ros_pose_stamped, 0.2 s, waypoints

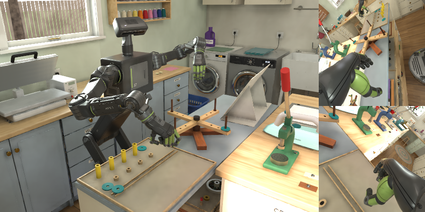R 555 -417 119, -3 8 -100, 95 32 0, 30, tips 16 16 107, 16 78 108, 6 43 74, -10 40 66, -21 39 59. L 317 289 205, -1 0 -100, -46 89 0, 72, tips 15 -3 124, 21 -90 125, 4 -90 126, -12 -91 121, -28 -93 108. Base. Camera 1088 -1209 663, -54 76 -36, 82 57 -2
right_pose: {position: {x: 0.5552, y: -0.4172, z: 0.1186}, orientation: {x: -0.581, y: -0.813, z: -0.024, w: 0.033}}
right_gripper: {position: 0.0304}
right_thumb: {thumb_x: 0.0158, thumb_y: 0.0156, thumb_z: 0.1070}
right_index: {index_x: 0.0160, index_y: 0.0785, index_z: 0.1078}
right_middle: {middle_x: 0.0063, middle_y: 0.0434, middle_z: 0.0739}
right_ring: {ring_x: -0.0099, ring_y: 0.0402, ring_z: 0.0663}
right_little: {little_x: -0.0214, little_y: 0.0391, little_z: 0.0591}
left_pose: {position: {x: 0.3172, y: 0.2892, z: 0.2054}, orientation: {x: 0.239, y: -0.971, z: 0.000, w: 0.003}}
left_gripper: {position: 0.0722}
left_thumb: {thumb_x: 0.0152, thumb_y: -0.0032, thumb_z: 0.1242}
left_index: {index_x: 0.0211, index_y: -0.0904, index_z: 0.1253}
left_middle: {middle_x: 0.0042, middle_y: -0.0903, middle_z: 0.1255}
left_ring: {ring_x: -0.0124, ring_y: -0.0914, ring_z: 0.1214}
left_little: {little_x: -0.0281, little_y: -0.0929, little_z: 0.1079}
base: {forward: 0.0000, left: 0.0000, turn_left: 0.000}

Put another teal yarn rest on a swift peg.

right_pose: {position: {x: 0.5422, y: -0.4570, z: 0.1123}, orientation: {x: -0.585, y: -0.810, z: -0.020, w: 0.026}}
right_gripper: {position: 0.0307}
right_thumb: {thumb_x: 0.0154, thumb_y: 0.0152, thumb_z: 0.1077}
right_index: {index_x: 0.0165, index_y: 0.0781, index_z: 0.1079}
right_middle: {middle_x: 0.0063, middle_y: 0.0437, middle_z: 0.0736}
right_ring: {ring_x: -0.0103, ring_y: 0.0405, ring_z: 0.0655}
right_little: {little_x: -0.0209, little_y: 0.0385, little_z: 0.0587}
left_pose: {position: {x: 0.3173, y: 0.2893, z: 0.2054}, orientation: {x: 0.238, y: -0.971, z: 0.000, w: 0.003}}
left_gripper: {position: 0.0719}
left_thumb: {thumb_x: 0.0152, thumb_y: -0.0031, thumb_z: 0.1250}
left_index: {index_x: 0.0212, index_y: -0.0903, index_z: 0.1258}
left_middle: {middle_x: 0.0043, middle_y: -0.0904, middle_z: 0.1255}
left_ring: {ring_x: -0.0124, ring_y: -0.0911, ring_z: 0.1212}
left_little: {little_x: -0.0281, little_y: -0.0931, little_z: 0.1079}
